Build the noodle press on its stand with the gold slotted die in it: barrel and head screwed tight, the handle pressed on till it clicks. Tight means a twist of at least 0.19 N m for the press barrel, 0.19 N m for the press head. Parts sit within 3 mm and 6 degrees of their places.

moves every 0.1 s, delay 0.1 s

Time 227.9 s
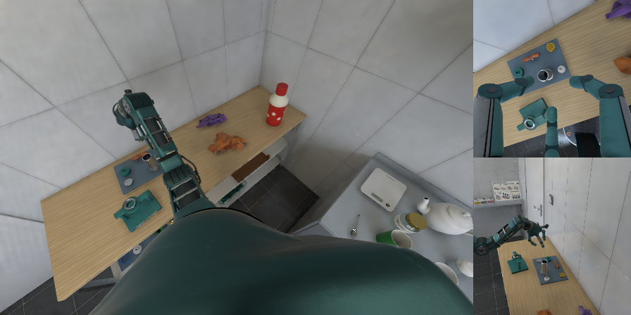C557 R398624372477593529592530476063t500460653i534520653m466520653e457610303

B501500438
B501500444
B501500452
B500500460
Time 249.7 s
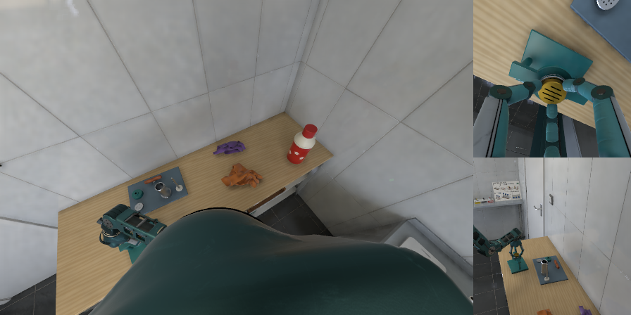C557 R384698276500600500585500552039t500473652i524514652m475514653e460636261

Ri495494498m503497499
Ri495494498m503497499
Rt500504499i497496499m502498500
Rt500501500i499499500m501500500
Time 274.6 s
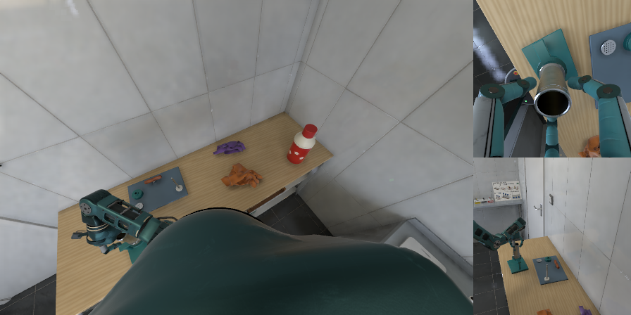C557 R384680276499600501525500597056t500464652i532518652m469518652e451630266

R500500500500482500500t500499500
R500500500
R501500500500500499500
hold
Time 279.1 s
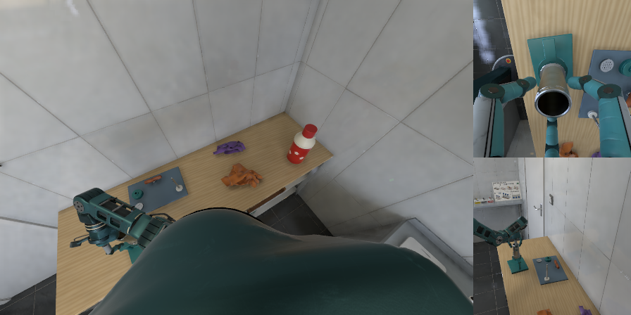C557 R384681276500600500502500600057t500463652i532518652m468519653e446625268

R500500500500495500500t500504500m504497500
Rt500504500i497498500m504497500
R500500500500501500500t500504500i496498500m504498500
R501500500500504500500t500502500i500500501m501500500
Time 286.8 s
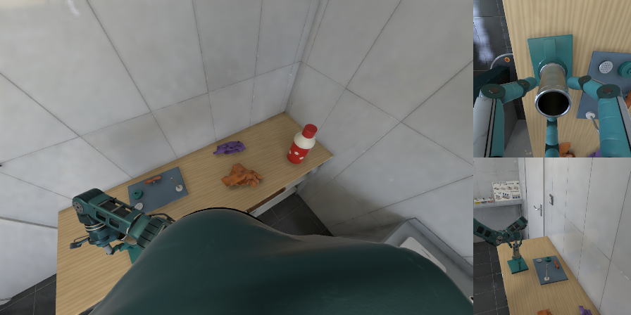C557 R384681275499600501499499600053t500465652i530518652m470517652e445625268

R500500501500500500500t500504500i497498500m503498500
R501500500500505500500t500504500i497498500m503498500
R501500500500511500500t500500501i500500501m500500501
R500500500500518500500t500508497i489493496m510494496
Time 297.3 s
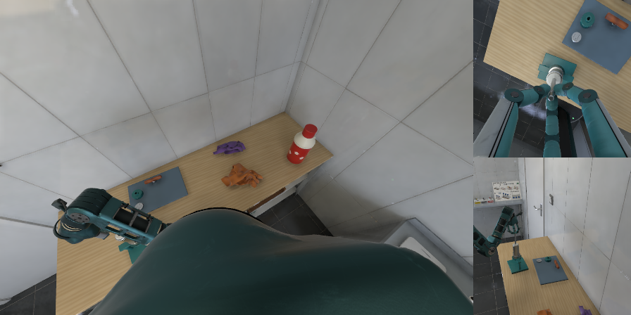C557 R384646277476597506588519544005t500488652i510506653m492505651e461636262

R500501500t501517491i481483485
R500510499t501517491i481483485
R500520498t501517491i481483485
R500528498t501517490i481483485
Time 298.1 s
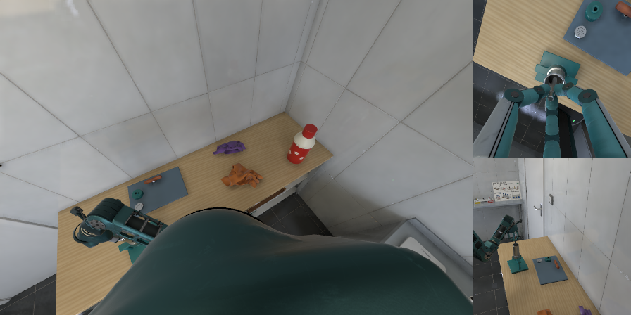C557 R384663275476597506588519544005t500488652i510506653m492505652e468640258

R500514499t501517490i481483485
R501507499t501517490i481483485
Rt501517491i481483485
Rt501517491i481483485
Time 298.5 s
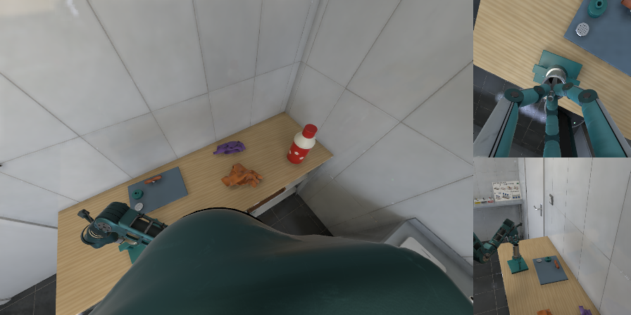C557 R384669275476597506588519544005t500488652i510506653m492505651e471641257

Rt501517491i481482485m513492492
Rt501513493i485488489m510494494
Rt500505498i495495497m504498498
Rt500499500i501500500m499500500
R499499500t500499500m499501500
R499497500t500498500i501501500m498501500
R500489501500501500500t500498499i501501499
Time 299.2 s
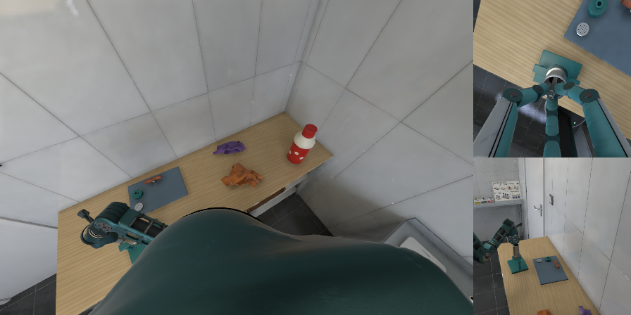C557 R384668275476597506588519544009t500486653i512507653m490506652e470641257

R499478502500502500500t500495499i505503499m495503500
R497467506499506500500t500490499i509505499m490506500
R494459512499510500500t500486500i513508500m486508500
R490458521499512501500t500484500i515509500m484509500
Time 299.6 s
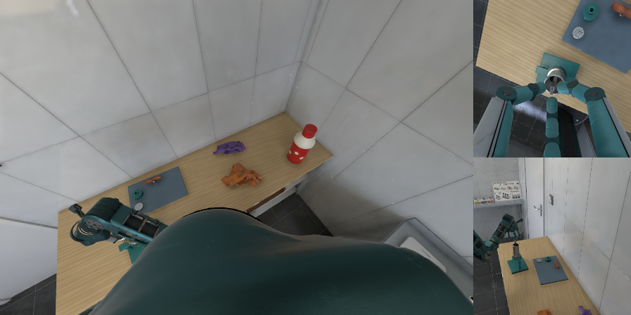C557 R383657277476597507590520538024t500478652i518510652m483510652e467639259

R486461528499513502500t500483501i516509501m483510501
R484465534498514503500t500483500i516509500m483510500
R482468537498514504500m488507500
R482471538498514504500
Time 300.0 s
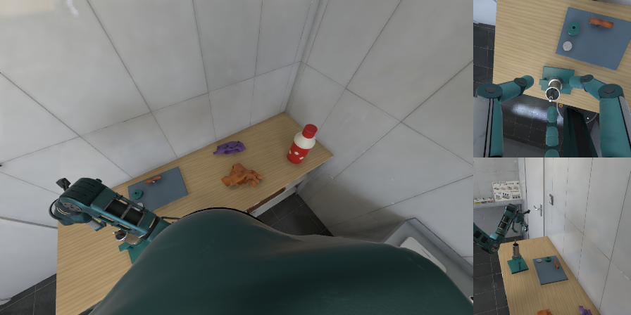C557 R377640290474596510595524518069t500456653i536521653m463521652e456633266

R481473539499514504500
R480476541499513504500
R479478542499513503500
R478480544498513502500
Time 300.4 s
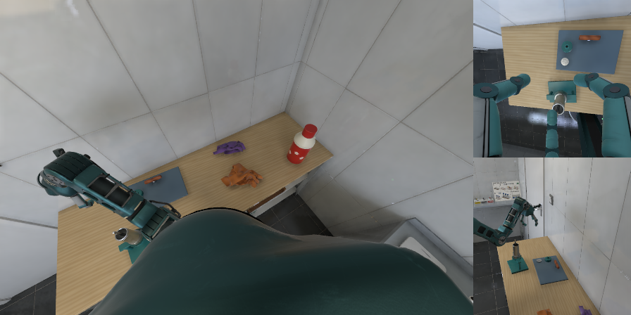C557 R368629308471595513596529498077t500453652i540523652m459523652e447623275

R478483544496513500500
R479486544496513498500
R480490541497512498500
R484497531499509499500
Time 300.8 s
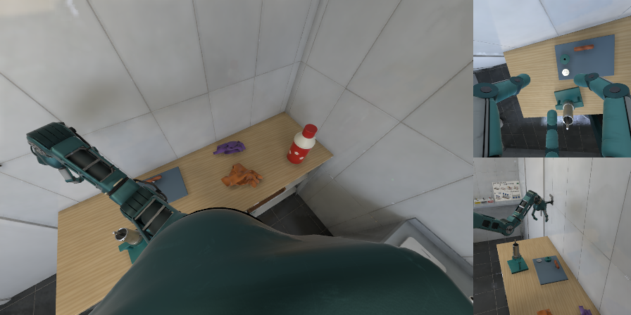C557 R359622327476596512594527478077t500453652i540523652m459523652e438608285

R490503521500507499500
R495504510
hold
hold
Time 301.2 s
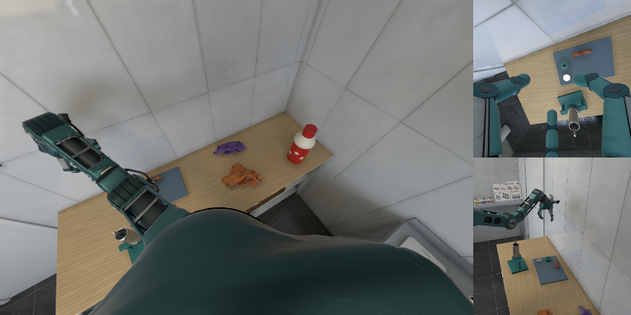C557 R355623335478597513592525469077t500453652i540523652m459523652e434599289

R500500499
hold
R500502500
R500505500e500506500
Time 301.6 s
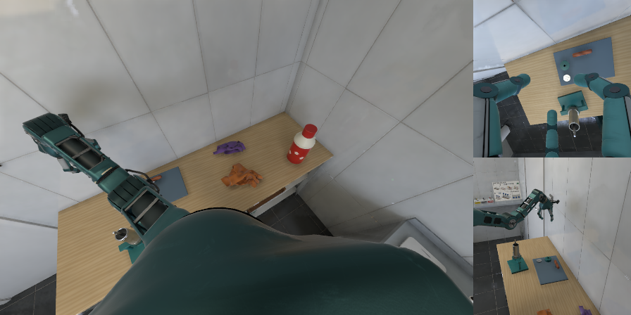C557 R355623335478597513592525470077t500453652i540523652m459523652e434599289

R500509500e500511500
R500512500e500514500
R500515500e500516500
R500519500e500519500
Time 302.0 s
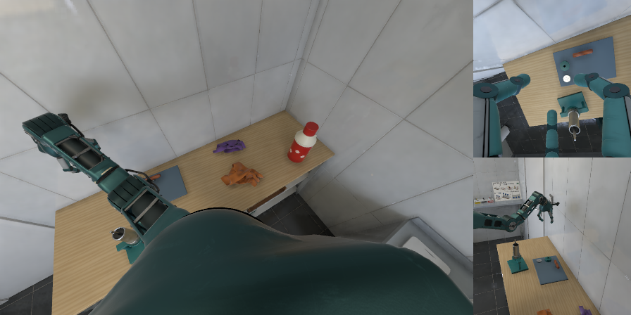C557 R355622335478597513592525470077t500453652i540523652m459523652e434598289

R500523500e501522499
R500526500e501524499
R500527500e501524499
R500525500e501523499
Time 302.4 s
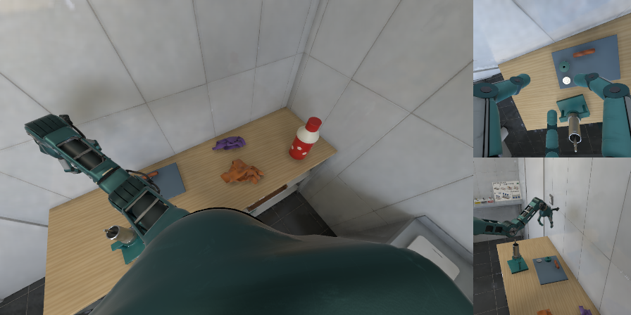C557 R355624335478597513592525470077t500453652i540523652m459523652e434599289

R500521500e501521500
R500520500e500521500
R501520500e500522500
R501521500e500522500
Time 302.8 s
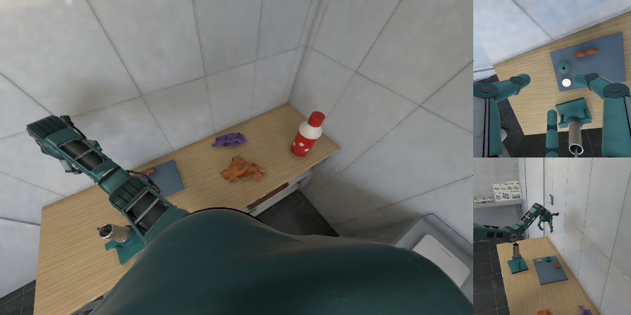C557 R355624335478597513592525470077t500453652i540523652m459523652e434599289

R500521500e500522500
R500522500e500522500
R500522500e500522500
R500521500e500521500
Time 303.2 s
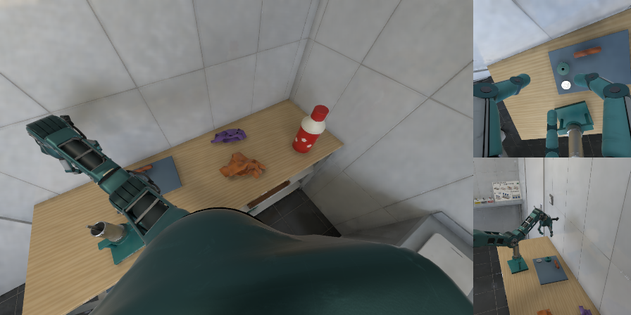C557 R355624335478597513592525470077t500453652i540523652m459523652e434599289

R500521500e500521500
R500520500e500521500
R500521500e500522500
R500521500e500522500
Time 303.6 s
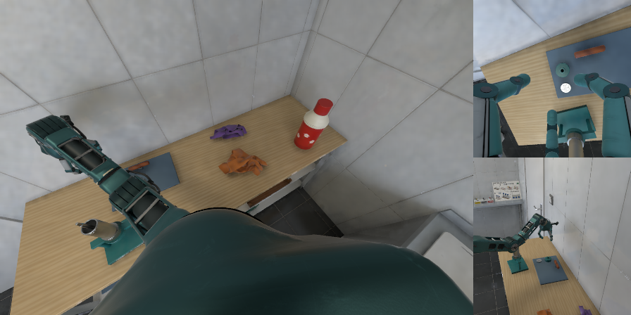C557 R355624335478597513592525470077t500453652i540523652m459523652e434599289

R500522500e500523500
R500522500e500523500
R500522500e500523500
R500522500e500522500
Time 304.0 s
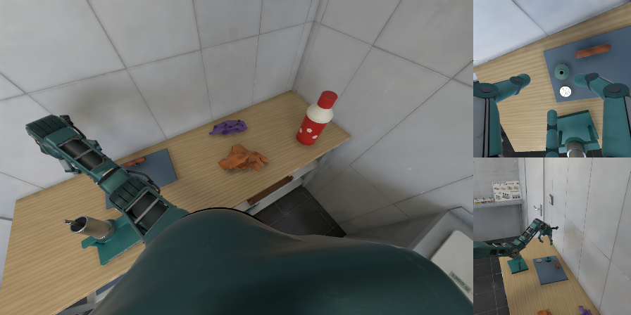C557 R355624335478597513592525470077t500453652i540523652m459523652e434599289

R500523500e500523500
R500522500e500522500
R500521500e500522500
R500522500e501523500
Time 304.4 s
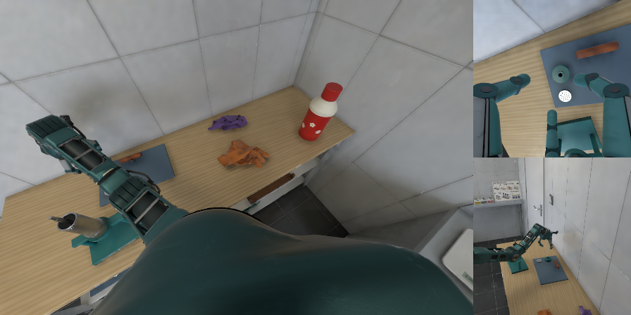C557 R355624335478597513592525470077t500453652i540523652m459523652e434599289

R500522500e500523500
R500523500e501523500
R500522500e500522500
R501521500e500522500
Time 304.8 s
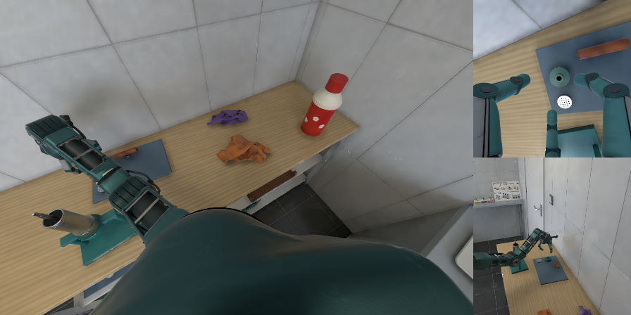C557 R355624335478597513592525470077t500453652i540523652m459523652e434599289

R501519500e500521500
R500516500e499519500
R500512500e499515500
R500509500e500510500
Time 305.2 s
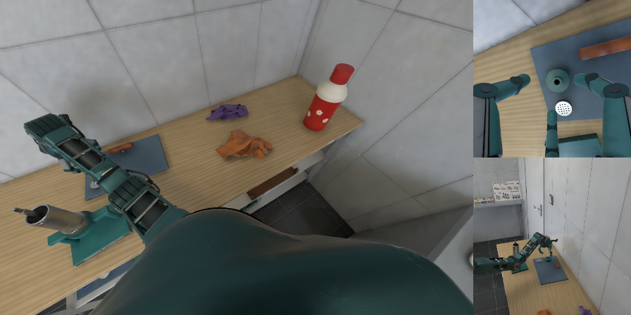C557 R355623335478597513592525470077t500453652i540523652m459523652e434599289

R500505500e500505500
hold
hold
R499506500498500497500
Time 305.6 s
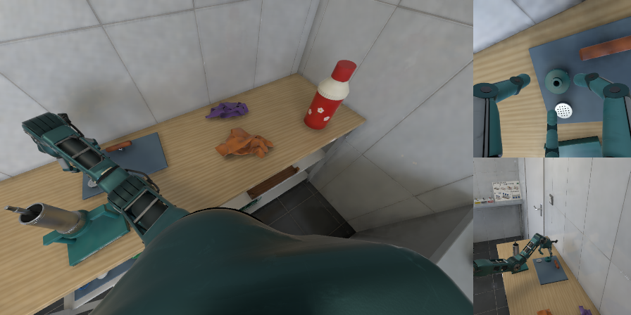C557 R355622335478597513592525470077t500453652i540523652m459523652e434599289

R499513501497500494500
R498518501495501492500
R498520501494501491500
R499520501496500493500
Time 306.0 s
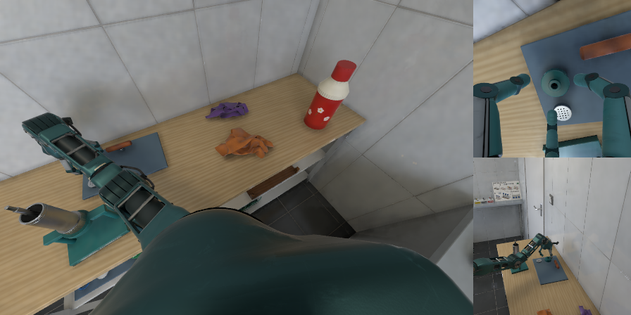C557 R355628335487599507594514468077t500453652i540523652m459523652e432594290

R500519501498500497500
R501518500
R501516500
R500510500
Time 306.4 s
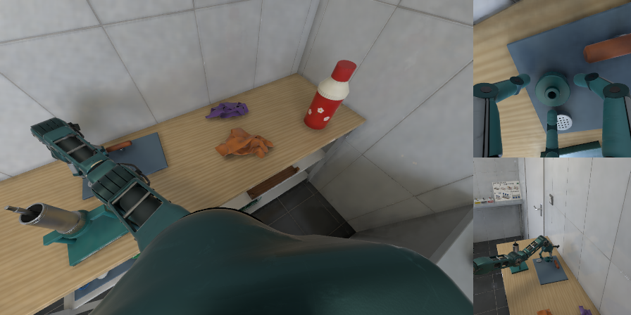C557 R355637335492600504594509467077t500453652i540523652m459523652e430590291

hold
hold
Rt500503500i498499500m502499500
Rt500508500i493496500m507496500
Rt500512500i490494500m510494500
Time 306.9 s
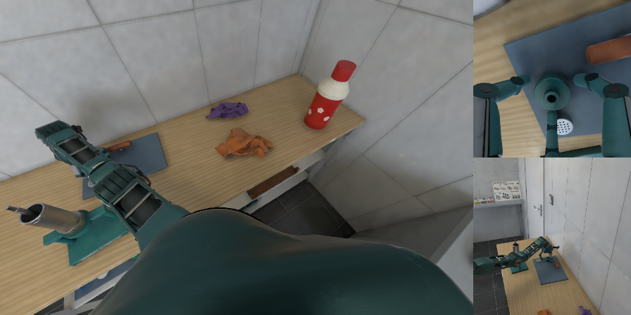C557 R355638335492600504594509467075t500455652i540523652m460523652e430591291

Rt500511500i490494500m510494500
Rt500503499i496498499m504498499
Rt500510497i487492496m512493496
Rt500518494i476486490m522487491
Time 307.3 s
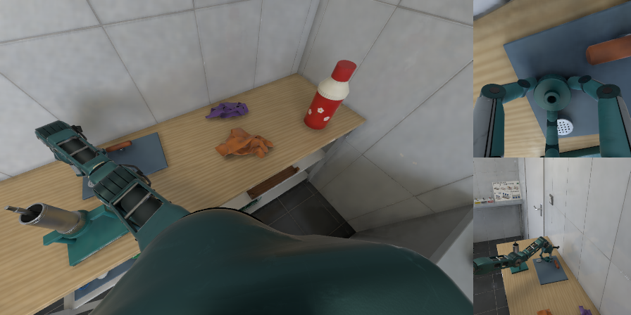C557 R355638335492600504594509467054t500465652i531518652m469518651e431591291

Rt500523491i471483486m528484487
hold
Rm526485488
Rt500521492
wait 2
R500499500
R500496500e499495500
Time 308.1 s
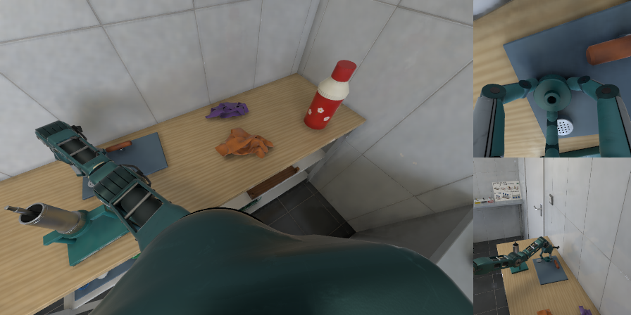C557 R355638335492600504594509467051t500467651i530517652m470517651e431591291

R500492500e500491500
R500488500e500488500
R501486500e500486500
R501482500e500482500
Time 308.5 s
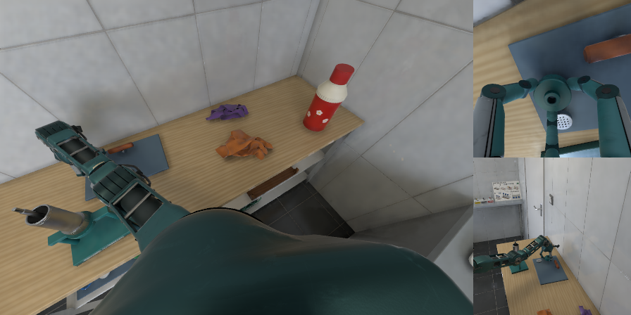C557 R355638335492600504594509467051t500467651i530517652m470517651e431592291

R500479500e500478500
R500476500e499477500
R500472499e499477500
R500472500e499477500
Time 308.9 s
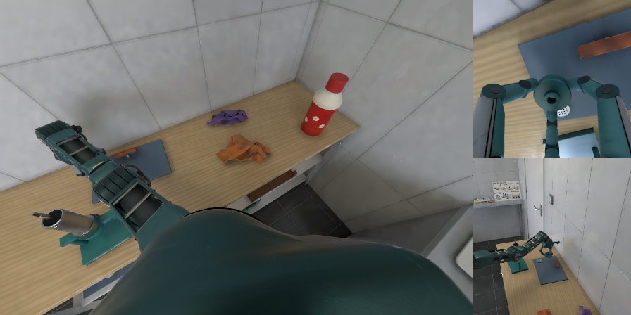C557 R355638335492600504594509467051t500467651i530517652m470517651e431592291

R500476500e499478500
R501480500e500479500
R501478500e500478500
R500477500e500477500
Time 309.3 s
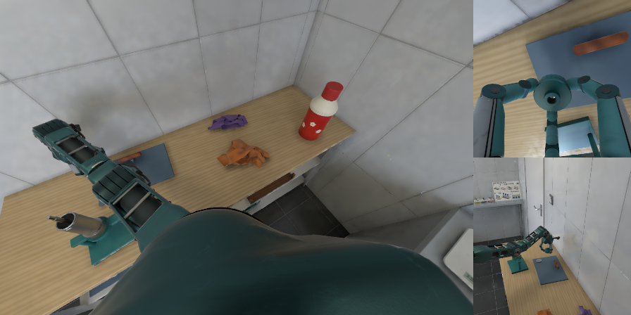C557 R355637335492600504594509467051t500467651i530517652m470517651e430592291

R500478500e499477500
R500478500e499478500
R500479500e500479500
R500479500e500479500
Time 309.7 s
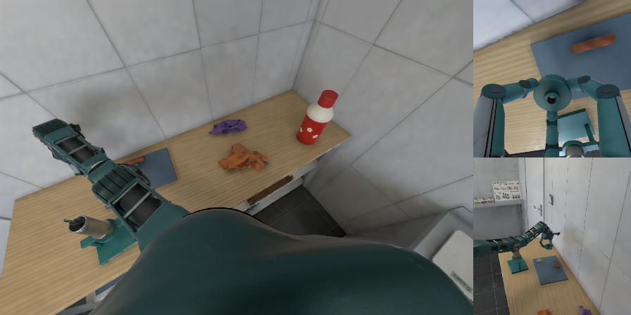C557 R355636335492600504594509467051t500467651i530517652m470517651e430591291

R501479500e500479500
R501478500e500479500
R500477500e499478500
R500479499e499479500
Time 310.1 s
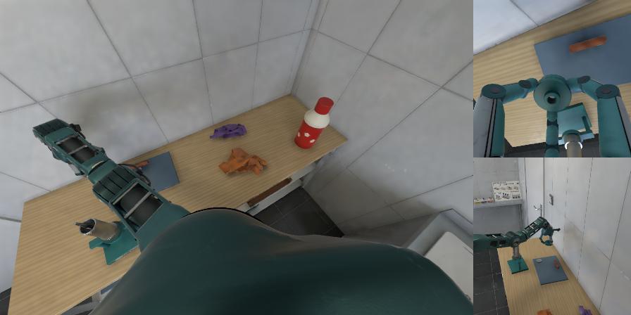C557 R355637335492600504594509467051t500467651i530517652m470517651e430592291

R500479499e499479500
R500479500e500479500
R500480500e500479500
R501478500e500478500
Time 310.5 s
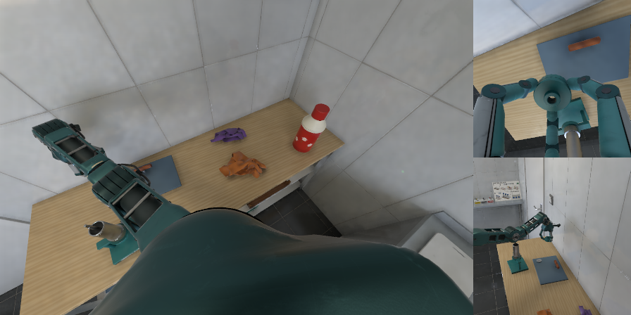C557 R355637335492600504594509467051t500467651i530517652m470517651e430592291

R501478500e500478500
R500478500e500477500
R500478500e499477500
R500477500e499478500
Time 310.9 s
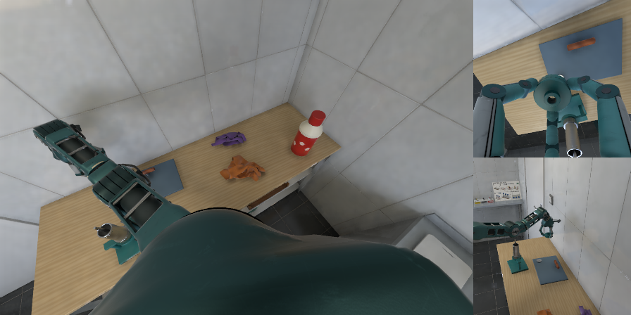C557 R355637335492600504594509467051t500467651i530517652m470517651e430592291

R500477500e500478500
R501477500e500478500
R501478500e500478500
R500478500e499477500
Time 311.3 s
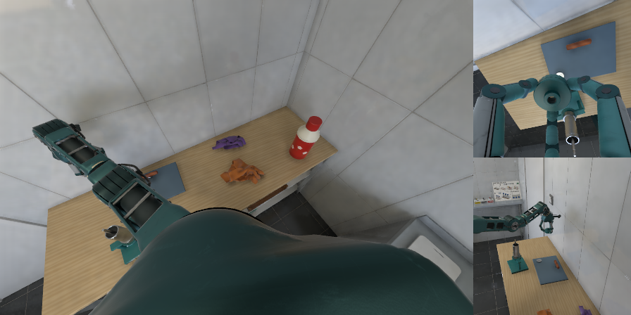C557 R355637335492600504594509467051t500467651i530517652m470517651e430592291

R500478500e499478500
R500480500e500480500
R500484500e500481499
R500488500e500484499
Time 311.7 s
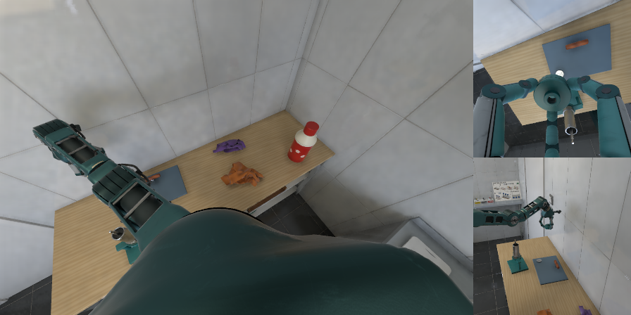C557 R355637335492600504594509467051t500467651i530517652m470517651e430592291

R500492500e500490500
R501495500e500496500
hold
R500499500
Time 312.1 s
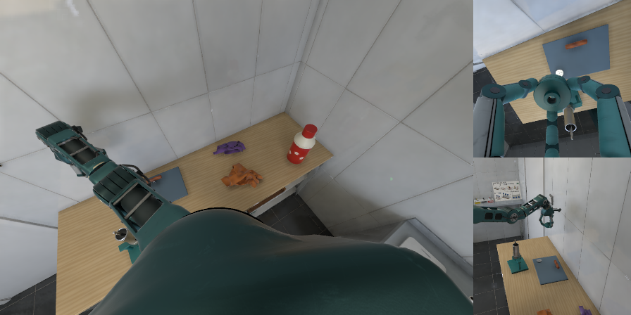C557 R355638335492600504594509467051t500467651i530517652m470517651e431591291

hold
hold
hold
R503499495500496500500
R506499488500492500500
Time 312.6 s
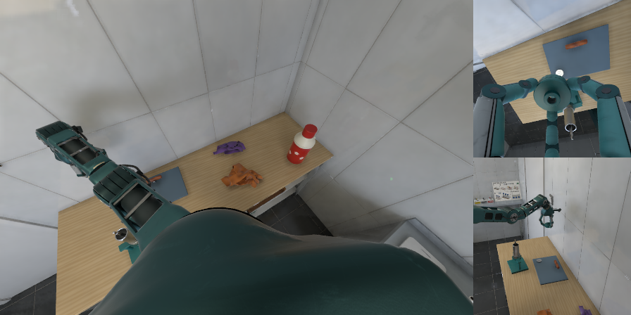C557 R355639335492600504594509467051t500467651i530517652m470517651e431591291

R510501481500488499500
R512501476500485499500
R513502474500483500500
R514503473500481500500
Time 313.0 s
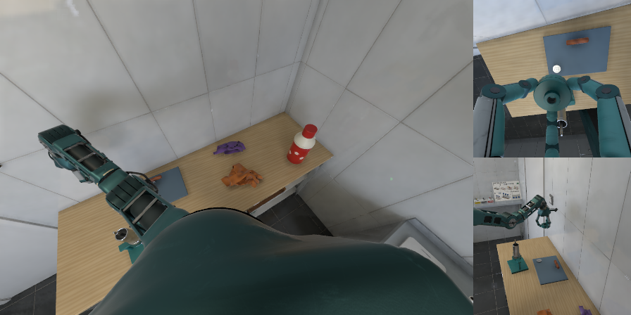C557 R358639328492600504598508484051t500467651i530517652m470517651e434600288

R514503473499481499500
R513503473499482499500
R513503474499482499500
R513504474499482499500
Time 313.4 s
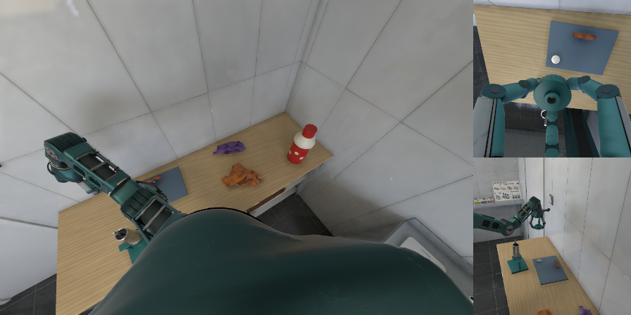C557 R364640316491600501599508512051t500467651i530517652m470517651e438610284

R513504473500482499500
R513504473500482499500
R513505474499482500500
R513505474499482500500
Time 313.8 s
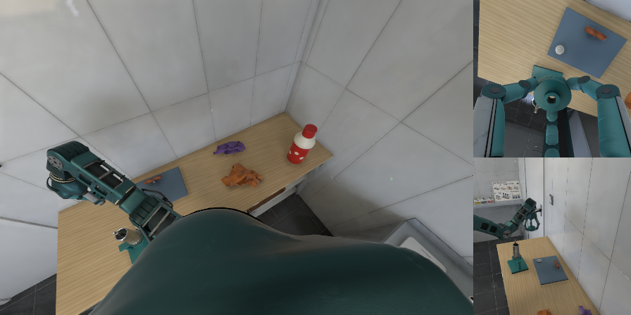C557 R370642304492600500592507539051t500467651i530517652m470517651e441616280

R513506474500481499500
R513506475500481499500
R513507475499482499500
R512508475499482499500
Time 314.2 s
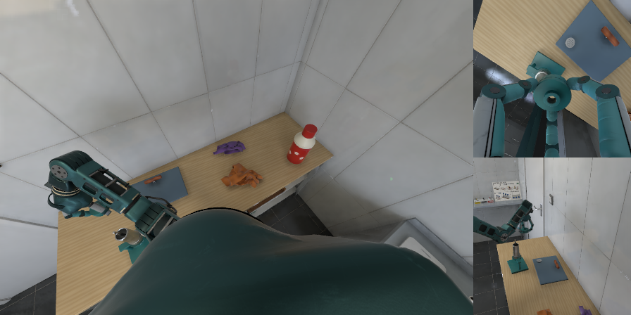C557 R376645292493600498577507563051t500467651i530517652m470517651e444620277

R512510475500482499500
R512511476500482499500
R511514479500483499500
R509516482500484500500
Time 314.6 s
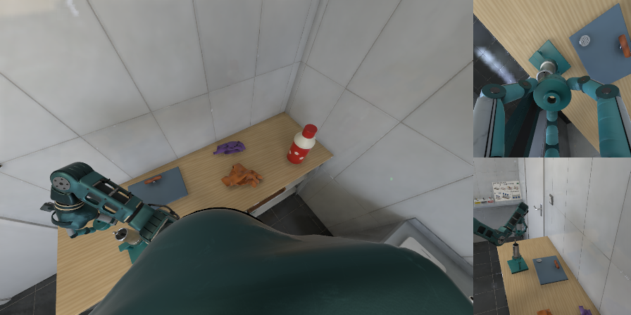C557 R381649281494600496557507582051t500467651i530517652m470517651e446624272

R506515488499487500500
R503512494499491499500
R501506498
hold
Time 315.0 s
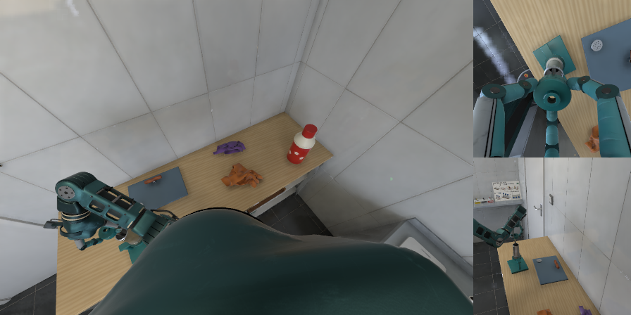C557 R384656276496600494540507592051t500467651i530517652m470517651e448626270

hold
hold
hold
R500507500
R500513500
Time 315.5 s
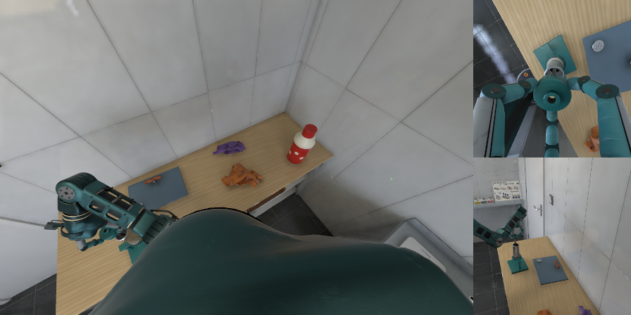C557 R384656276496600494539507592051t500467651i530517652m470517651e448626270

R500516499
R500515500
R501515500
R501514500
